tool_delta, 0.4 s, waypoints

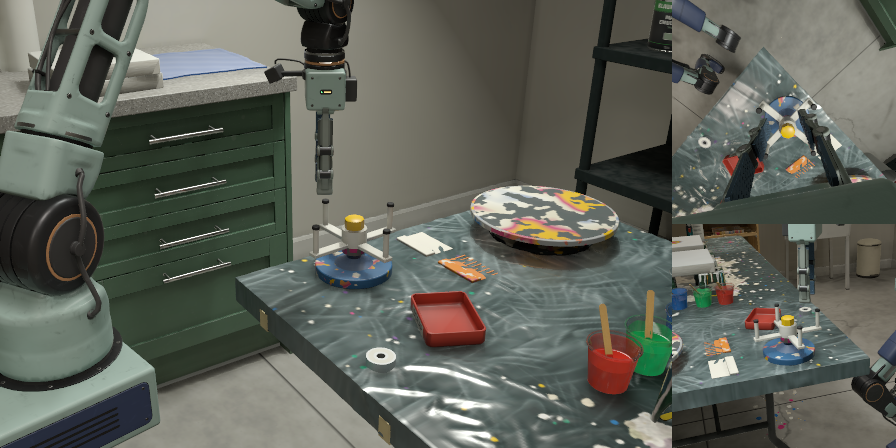R -18 413 1138, -1 100 0, -7 0 100, 51. Camera 592, 0 40 91, 100 -1 0

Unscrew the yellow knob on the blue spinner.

R451496529499499526500
